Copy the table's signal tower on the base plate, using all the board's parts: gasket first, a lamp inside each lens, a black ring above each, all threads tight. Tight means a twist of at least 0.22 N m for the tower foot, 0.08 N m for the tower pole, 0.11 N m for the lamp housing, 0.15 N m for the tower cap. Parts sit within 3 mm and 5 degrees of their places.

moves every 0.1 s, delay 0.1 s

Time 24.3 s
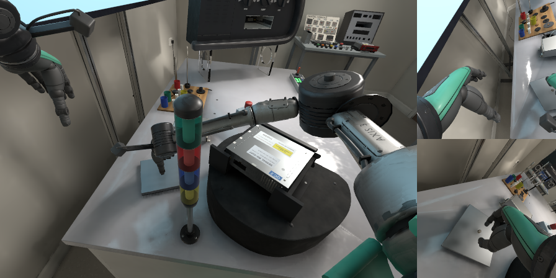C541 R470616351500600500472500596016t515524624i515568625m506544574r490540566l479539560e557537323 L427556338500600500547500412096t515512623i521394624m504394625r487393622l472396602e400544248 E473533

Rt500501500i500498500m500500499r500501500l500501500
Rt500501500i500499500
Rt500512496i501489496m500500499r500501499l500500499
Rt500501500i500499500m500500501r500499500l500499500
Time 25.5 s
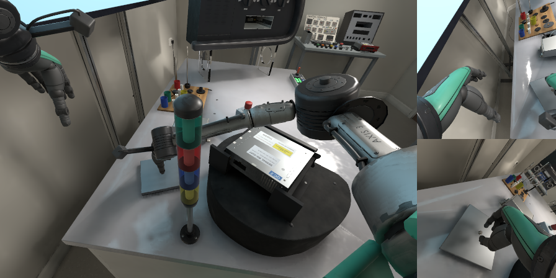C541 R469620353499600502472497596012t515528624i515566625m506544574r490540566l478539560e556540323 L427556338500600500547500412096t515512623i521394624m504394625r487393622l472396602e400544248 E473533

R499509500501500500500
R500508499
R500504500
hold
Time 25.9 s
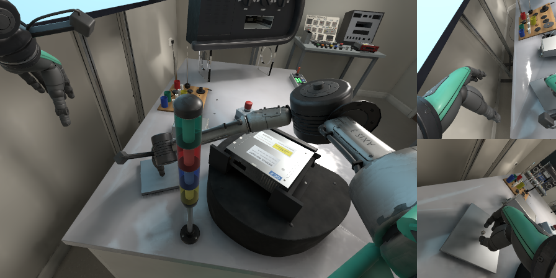C540 R469622354499600503472497596012t514528624i515566625m506544574r490540566l478539560e555541323 L427556338500600500547500412096t515512623i521394624m504394625r487393622l472396602e400544248 E473533

hold
Rt501502501i500498500
Rt500504500i500495500
Rt500505500
Rt501506500i501495500
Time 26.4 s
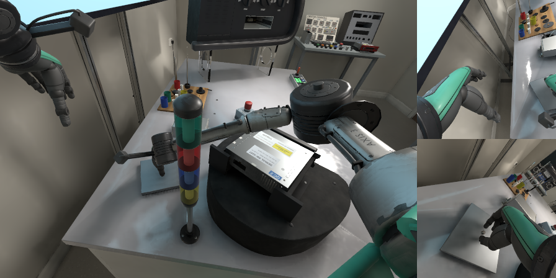C540 R469622354499600503472497596009t514528625i515562625m506544574r490540566l478539560e555541323 L427556338500600500547500412096t515512623i521394624m504394625r487393622l472396602e400544248 E473533

Ri501495500
Rt501506500i501495500
R501504501t501508499i500495500
Rt501509499i500495500
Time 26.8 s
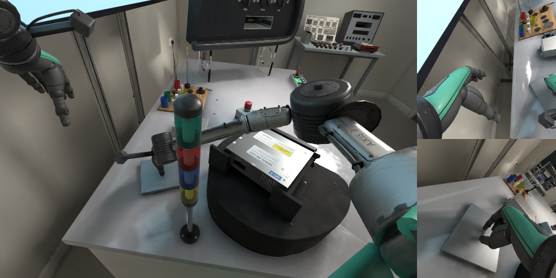C540 R469622353499600503471497596006t514530625i516557626m506544574r490540566l478539560e555541323 L427556338500600500547500412096t515512623i521394624m504394625r487393622l472396602e400544248 E473533

Rt501510499i500499500
Rt501510499
Rt501512498i500500499
Rt501510498i500496499
Rt503523492i503481493m500500499r500501498l501500498
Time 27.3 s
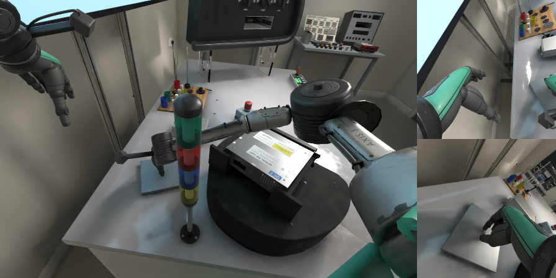C540 R469622353499600503471497596004t514532626i516557626m506544574r490540566l478539560e555541323 L427556338500600500547500412096t515512623i521394624m504394625r487393622l472396602e400544248 E473533

Rt505537483i506468484m500500497r500500497
Rt507543476i509461475r500500497l501500497
Rm500500497r500500497
Rm500500497r500500497l500500497
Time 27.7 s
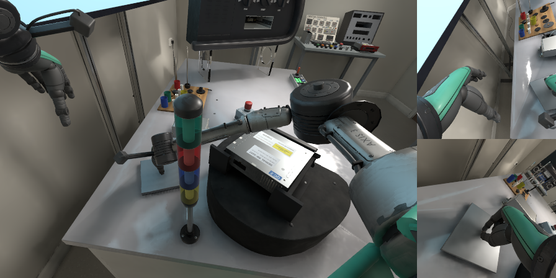C540 R469622353499600503471497596000t514537625i516554625m506544571r490540563l479539557e555541323 L427556338500600500547500412096t515512623i521394624m504394625r487393622l472396602e400544248 E473533

Rt507541477m500500497r500500497
Rm500500497r500500497l500500498
Rm500500497r500501497l500501498
hold
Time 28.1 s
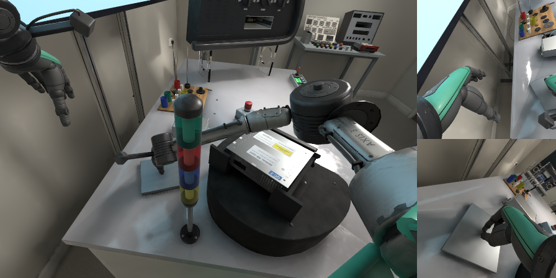C540 R469622353499600503471497596000t514537625i516554625m506544567r490540559l479540554e555541323 L427556338500600500547500412096t515512623i521394624m504394625r487393622l472396602e400544248 E473533

Rm500500497r500501498l500501498
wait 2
R501501502m500501498r500501499l500501499
R501499502
R501496502
R502494502t507541477r499501499
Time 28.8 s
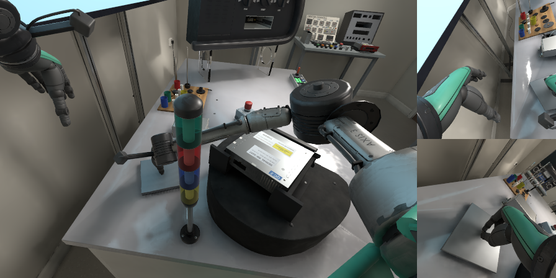C541 R469622353499600503472497596000t515537625i516554625m506545563r490542557l478542551e555541323 L427556338500600500547500412096t515512623i521394624m504394625r487393622l472396602e400544248 E473533

R502491502
R501489501e500492501
R502494501i507469479r500501500
Rt507537478i507468478
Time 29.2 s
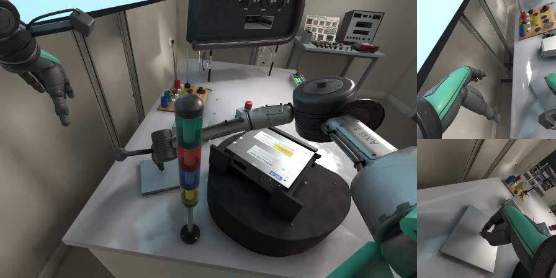C541 R469619353499600503472496596000t513541623i517548623m506545563r490542556l478542551e556539323 L427556338500600500547500412096t515512623i521394624m504394625r487393622l472396602e400544248 E473533

hold
Ri507468478
hold
Rt509536479
R500497500t508534480i507470479 L499502498
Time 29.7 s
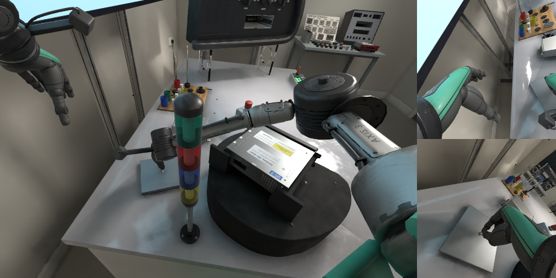C541 R469619353499600503472497596000t511542623i518548623m506545563r490543556l478542551e556538323 L427556337500600500547500412096t515512623i521394624m504394625r487393622l472396602e400543248 E473533

R500484501501502500500t506519490i504484490m500500502r500499502l501499501 L494511489500497500500
R501468504501504500500t504490500i500514502m500499504r500496504l500499503 L487522477500493500500
R503452508502505500500t503468501i499532503m500499509r500498508l500498504 L480533465500489500500
R507442512502506500500t501466501i499536503m500499505r500499507e511473498 L475540457500487500500
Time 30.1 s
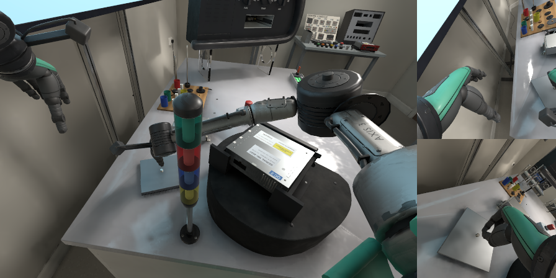C541 R469610354499600504475495597000t514538622i517554624m506544566r490540559l478541553e558534322 L424562331500600500552500415096t515512623i521394624m504394625r487393622l472396602e395549240 E473533

R513438516503507500500t500476501e513471497 L474545454500486500500
R519438519503508499500m500500504r500500502l501500502e516475496 L474546453499485500500
R527444521502508499500t500498500e523479494 L474547453499485500500
R533446524502508500500i499500500r500500501 L473545454499486500500
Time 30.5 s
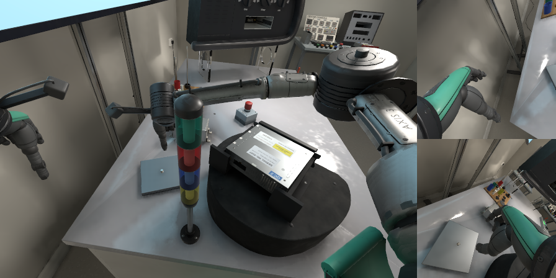C541 R476586361500600509485491598042t515508624i516586626m506543572r490540565l478540556e565524321 L413580313500600501568500427096t515512623i521394624m504394625r487393622l472396602e388557221 E473533

R540452524502507500500t500501500l500500502 L474545453499486500500
R545457523503507499500i499499499 L474546453499486500500
R550462523503507499500e534493488 L474545454500486500500
R554466522502507500500l500500501e534495485 L475542457500486500500
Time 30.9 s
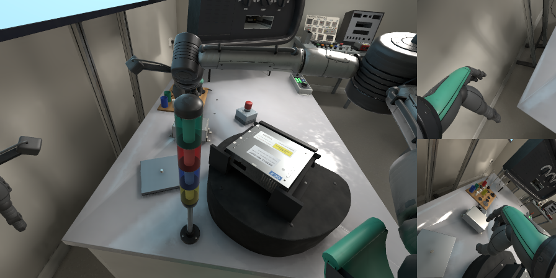C540 R492567371500599512495488599041t515508624i515585626m506544574r490540566l478540559e578520317 L402599294500600500581500442096t515512623i521394624m504394625r487393622l472396602e385558200 E473533

R557470520502507500500t500501500i500499500e537498482 L480534465499489500500
R559473519502506500500e536503481 L486524475499492500500
R561478517502506499500e534506480 L493513486
R563481515502506499500e534509478
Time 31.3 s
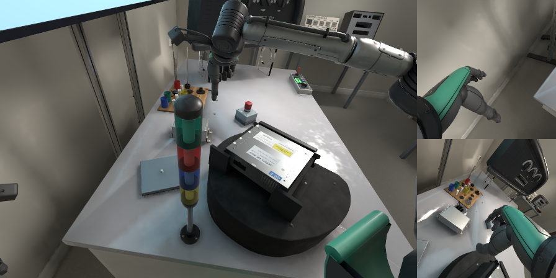C540 R515555379501599515504485599040t515509624i515584625m506544574r490540566l478540559e593521309 L395612281500600500589500454096t515512623i521394624m504394625r487393622l472396602e384556190 E473533

R564482512502506500500e533511476
R565483511502505500500e530511475
R565486508502505500500
R565488507502505499500
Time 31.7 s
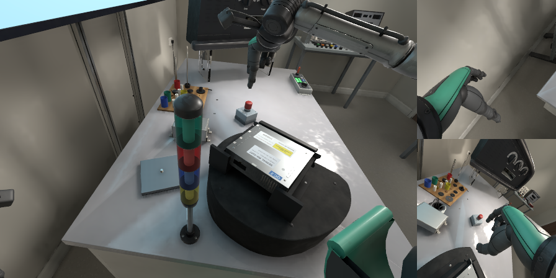C541 R542548384502598517511483598040t515509624i515584625m506544574r490540566l478540559e605525299 L395612280500600500589500454096t515512623i521394624m504394625r487393622l472396602e384556189 E473533

R566489505502505499500
R566490503501504499500
R562492501501504500500
R556493500501504500500
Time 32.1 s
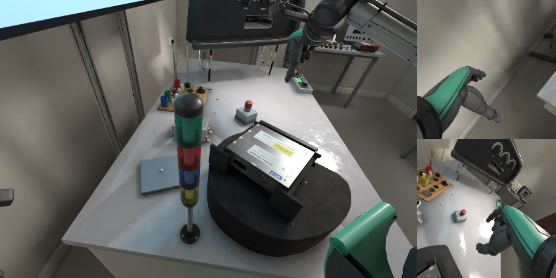C541 R569544386504598519517481597040t515509624i515584625m506544574r490540566l478540559e614531289 L395612280500600500589500454096t515512623i521394624m504394625r487393622l472396602e384556189 E473533

R548494500501503500500
R539496500501502500500
R523498500
hold
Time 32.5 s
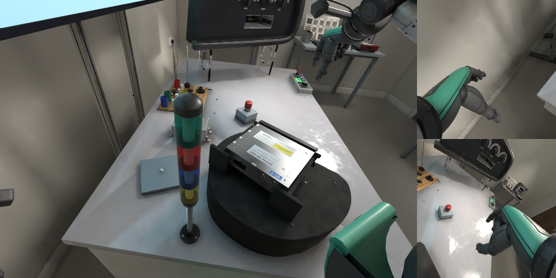C541 R587542386504598520521479596040t515509624i515584625m506544574r490540566l478540559e617535284 L395612280500600500589500454096t515512623i521394624m504394625r487393622l472396602e384556189 E473533

hold
hold
hold
hold
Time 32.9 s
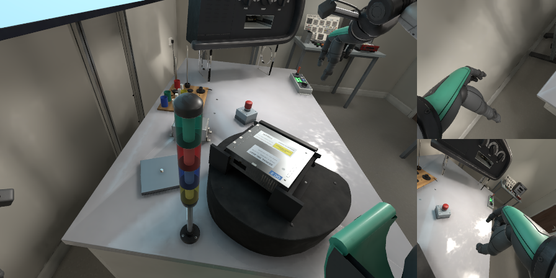C541 R588542386504598520521479596040t515509624i515584625m506544574r490540566l478540559e617535284 L395612280500600500589500454096t515512623i521394624m504394625r487393622l472396602e384556189 E473533

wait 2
Rt505503501i500504500m500500501
Rt527516500i502519497m499499515r500499505l501500501
Rt549539488i506539488m497529545r498509535l500500517
Rt549560470i509547477m497582543r494552553l493521540
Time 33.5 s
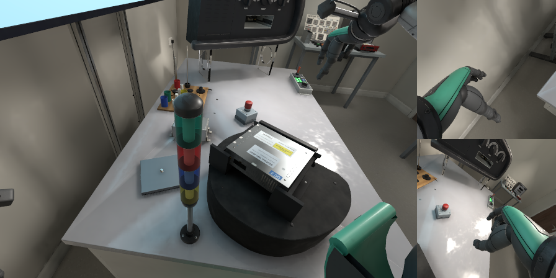C541 R588542386504598520521479596035t545525623i517606622m505546597r490539579l479538564e617535284 L395612280500600500589500454096t515512623i521394624m504394625r487393622l472396602e384556189 E473533

Rt522570456i509536477m499601512r492596528l482564536
Rt489559460i506518486m501573484r494586498l482576510
Rt481533478i503508492m501528483r499546482l486554487
Rt490510494i501500499l496516490
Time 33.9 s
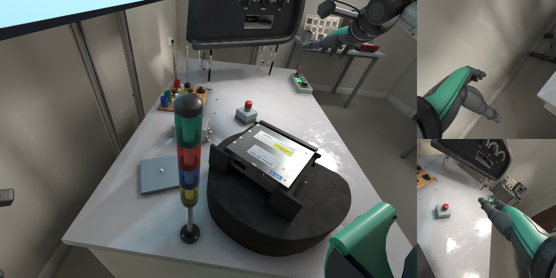C541 R588542386504598520521479596028t561601575i526642599m504647609r482636606l460613594e617535284 L395612280500600500589500454096t515512623i521394624m504394625r487393622l472396602e384556189 E473533

Rt498501501i499483511m500491506r501499500l498504496
Rt502497503i498460513m500468513r502481509l501494504
Rt501497504i497449504m501449507r503458509l506476508
Rt502496503i498461494m501452496r503450500l509461503
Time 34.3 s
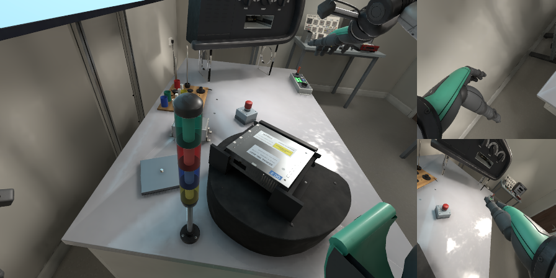C541 R588542386504598520521479596000t560600577i524600613m504613620r484615614l461606597e617535284 L395612280500600500589500454096t515512623i521394624m504394625r487393622l472396602e384556189 E473533

Rt503497502m500473493r502464492l507464495
Rt504497501i500493496m500491496
Rt503497501m500496497
Rm500498498l501497498
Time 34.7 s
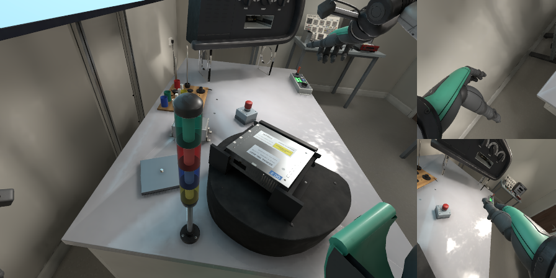C541 R588542386504598520521479596000t564597579i523581605m505585612r486579606l467570592e617535284 L395612280500600500589500454096t515512623i521394624m504394625r487393622l472396602e384556189 E473533

E492501
E469503
E435506
E401510
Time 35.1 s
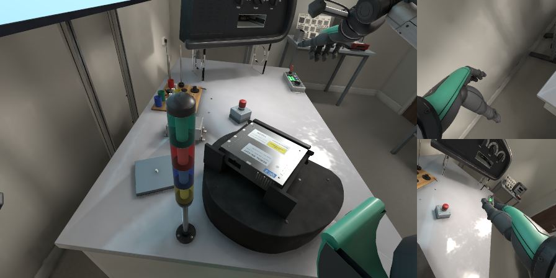C541 R572542394502598521512479597000t564595580i523581605m505584611r486579606l468568591e611535295 L390612270500600500593500463096t515512623i521394624m504394625r487393622l472396602e388556179 E467534

E376512
E367514
R500500499 E375513
E400510
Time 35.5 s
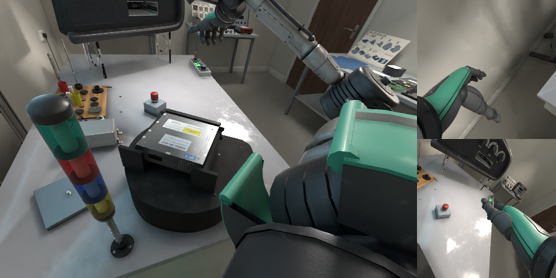C540 R481542407492598519462479590000t564595580i523581605m505584611r486579606l468568591e563535340 L384612210500600500599500513096t515512623i521394624m504394625r487393622l472396602e427556129 E438537

E437506
hold
hold
hold
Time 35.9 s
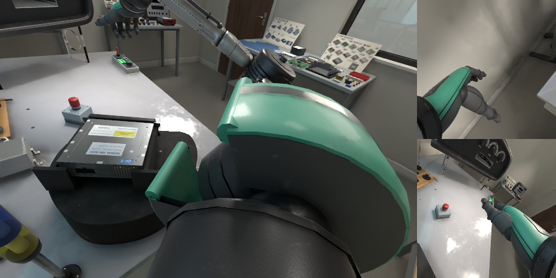C540 R442542398488598517444479580000t564595580i523581605m505584611r486579606l468568591e537535351 L390612185500600500594500534096t515512623i521394624m504394625r487393622l472396602e450556116 E425538

hold
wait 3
B498498500
B495495500
B491491500
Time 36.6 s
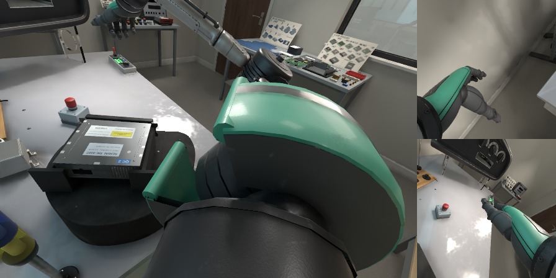C540 R442542398488598517443479580000t564595580i523581605m505584611r486579606l468568591e538535352 L390612185500600500594500535096t515512623i521394624m504394625r487393622l472396602e451556116 E425538

B487487500
B484483500
B480480500
B477476500
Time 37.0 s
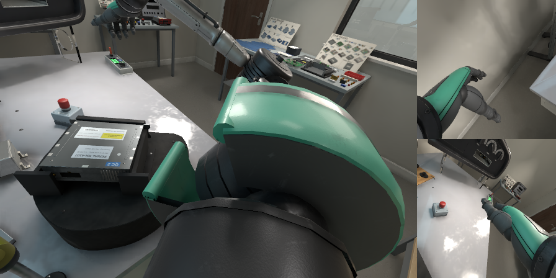C540 R442542398488598517443479580000t564595580i523581605m505584611r486579606l468568591e538535352 L390612185500600500594500535096t515512623i521394624m504394625r487393622l472396602e452556117 E425538

B473473500
B471470500
B468467500
B466465500
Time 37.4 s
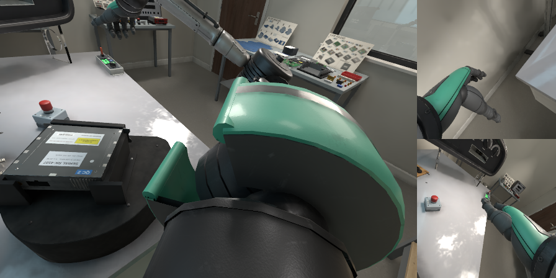C540 R442542398488598517443479580000t564595580i523581605m505584611r486579606l468568591e539535353 L390612185500600500594500535096t515512623i521394624m504394625r487393622l472396602e452556117 E425538

B464463500
B462461500
B461459501
B460459501
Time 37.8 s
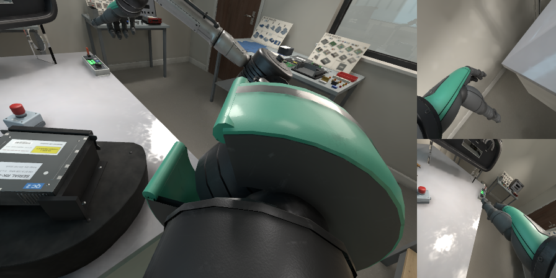C540 R442542398488598517443479580000t564595580i523581605m505584611r486579606l468568591e539535353 L390612185500600500594500535096t515512623i521394624m504394625r487393622l472396602e453556117 E425538

B459459500
B458458500
B459458500
B460459500
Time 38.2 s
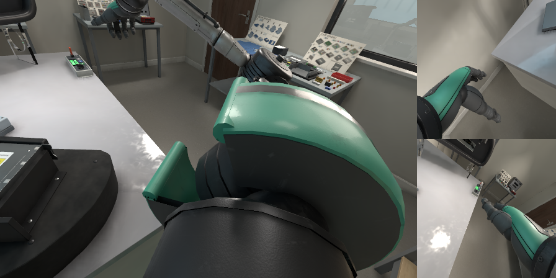C540 R442542398488598517443479580000t564595580i523581605m505584611r486579606l468568591e539535353 L390612185500600500594500535096t515512623i521394624m504394625r487393622l472396602e453556117 E425538

B461460500
B462461500
B463463500
B465465500
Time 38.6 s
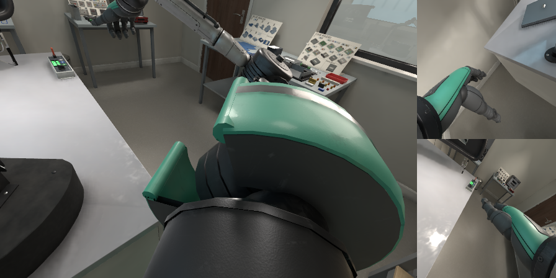C540 R442542398488598517443479580000t564595580i523581605m505584611r486579606l468568591e539535352 L390612185500600500594500535096t515512623i521394624m504394625r487393622l472396602e452556117 E425538

B468467501
B471469500
R498500500 B473473500
B476476500
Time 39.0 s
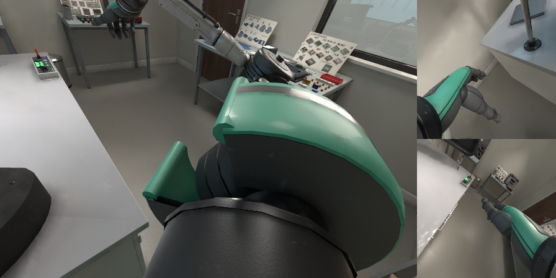C540 R442542398488598517443479580000t564595580i523581605m505584611r486579606l468568591e538535352 L390612185500600500594500535096t515512623i521394624m504394625r487393622l472396602e451556116 E425538

B480479500
B484482500
B487487500
B490491500
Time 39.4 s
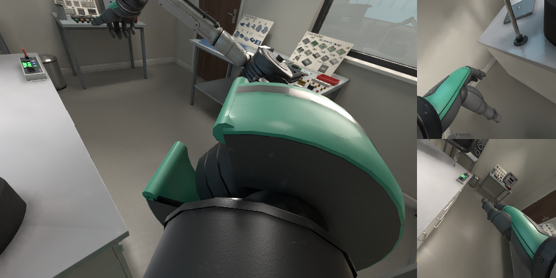C540 R441542398488598517444479580000t564595580i523581605m505584611r486579606l468568591e537535351 L390612185500600500594500535096t515512623i521394624m504394625r487393622l472396602e450556116 E425538

B494494500
B498497501
B498498504
B496495510
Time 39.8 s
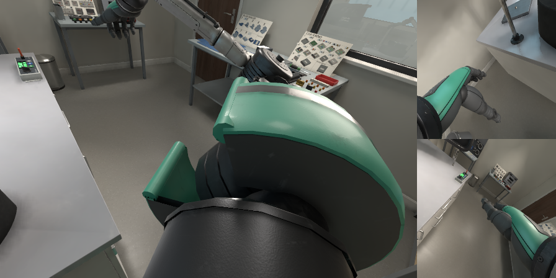C540 R441542398488598517444479580000t564595580i523581605m505584611r486579606l468568591e536535351 L390612185500600500594500535096t515512623i521394624m504394625r487393622l472396602e450556115 E425538

B493491517
B491488523
B489485529
B486482535
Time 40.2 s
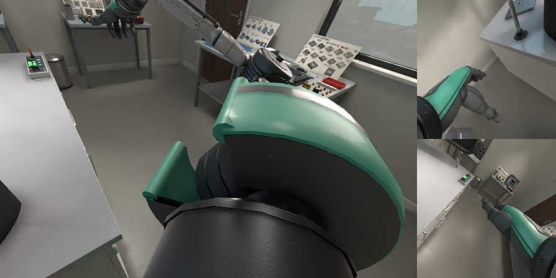C540 R441542398488598517443479580000t564595580i523581605m505584611r486579606l468568591e536535352 L390612185500600500594500535096t515512623i521394624m504394625r487393622l472396602e452556116 E425538

B484478541
B482475547
B480472553
B478470558
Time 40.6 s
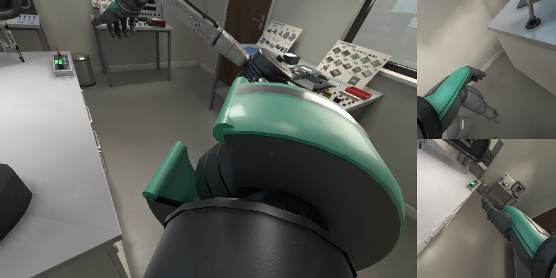C540 R441542398488598517443479580000t564595580i523581605m505584611r486579606l468568591e536535353 L390612185500600500594500535096t515512623i521394624m504394625r487393622l472396602e454556116 E425538

B476467562
B475464566
B473461571
B472459575
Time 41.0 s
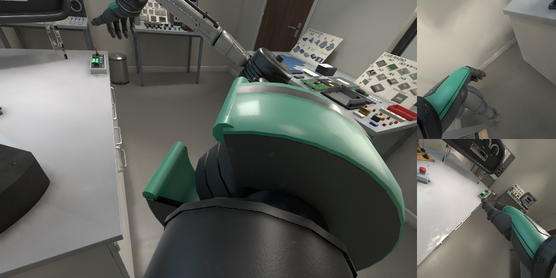C540 R441542398488598517443479580000t564595580i523581605m505584611r486579606l468568591e535535354 L390612185500600500594500535096t515512623i521394624m504394625r487393622l472396602e455556116 E425538

B471458578
B470456581
B469455583
B469454585
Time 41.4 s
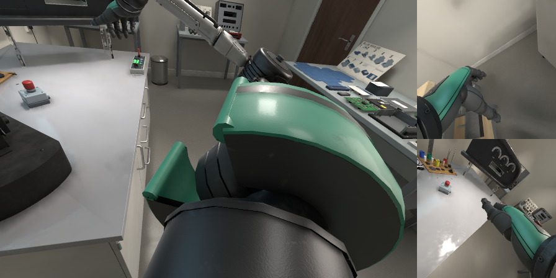C540 R441542398488598517443479580000t564595580i523581605m505584611r486579606l468568591e535535354 L390612185500600500594500535096t515512623i521394624m504394625r487393622l472396602e456556116 E425538

B469453587
B468451589
B467451589
B467452589
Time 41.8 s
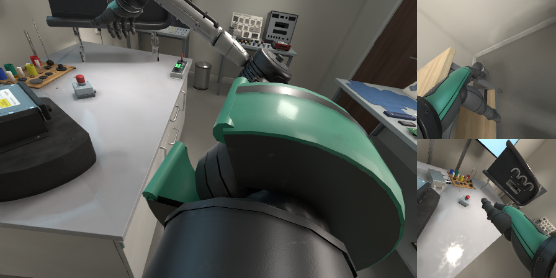C540 R441542398488598517443479580000t564595580i523581605m505584611r486579606l468568591e535535354 L390612185500600500594500535096t515512623i521394624m504394625r487393622l472396602e456556116 E425538

B467452588
B468452587
B468453586
B469454585
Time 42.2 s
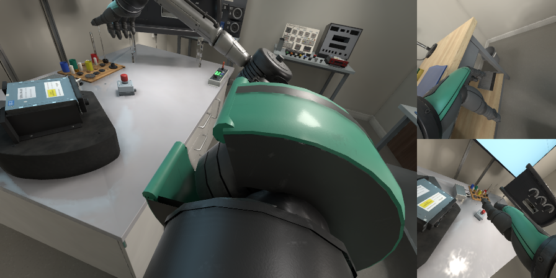C540 R441542398488598517443479580000t564595580i523581605m505584611r486579606l468568591e535535354 L390612185500600500594500535096t515512623i521394624m504394625r487393622l472396602e455556116 E425538

B469455583
B471456580
B471458577
B473460574
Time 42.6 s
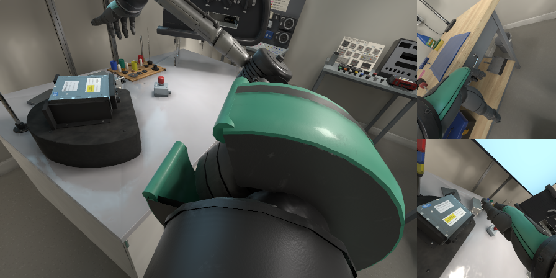C540 R441542398488598517443479580000t564595580i523581605m505584611r486579606l468568591e535535353 L390612185500600500594500535096t515512623i521394624m504394625r487393622l472396602e455556116 E425538

B474463570
B476465565
B476468560
B478470556
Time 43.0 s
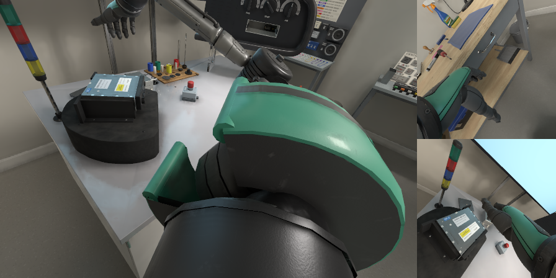C540 R441542398488598517443479580000t564595580i523581605m505584611r486579606l468568591e536535353 L390612185500600500594500535096t515512623i521394624m504394625r487393622l472396602e454556115 E425538

B480473551
B483476546
B485479539
B487482533
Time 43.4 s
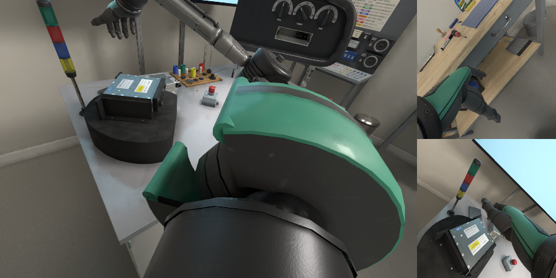C540 R441542398488598517444479580000t564595580i523581605m505584611r486579606l468568591e536535352 L390612185500600500594500535096t515512623i521394624m504394625r487393622l472396602e452556115 E425538

B489486527
B491489522
B494492515
B497496509
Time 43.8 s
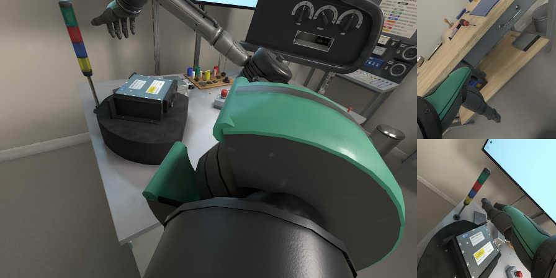C540 R441542398488598517443479580000t564595580i523581605m505584611r486579606l468568591e536535351 L390612185500600500594500535096t515512623i521394624m504394625r487393622l472396602e451556116 E425538

B499498503
B497496500
B494492499
B491487500
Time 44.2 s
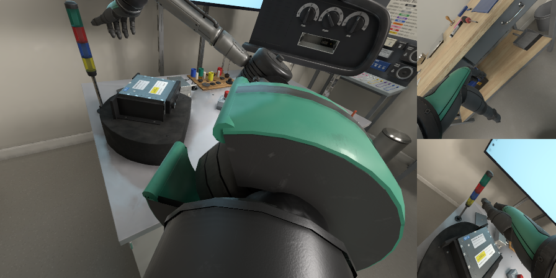C540 R442542398488598517443479580000t564595580i523581605m505584611r486579606l468568591e538535352 L391613185500600500594500535096t515512623i521394624m504394625r487393622l472396602e452556116 E425538

B488482500
L501499501 B485478500
B482474500
B480470500
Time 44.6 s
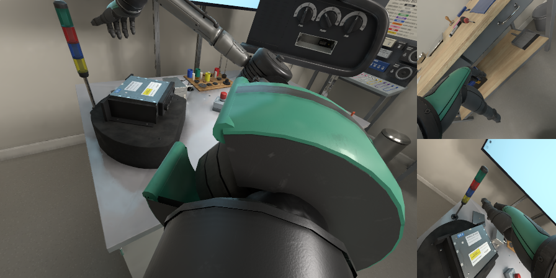C540 R441542398488598517443479580000t564595580i523581605m505584611r486579606l468568591e538535352 L390612185500600500594500535096t515512623i521394624m504394625r487393622l472396602e452556117 E425538

B477467500
B475464500
B473460500
B472458500
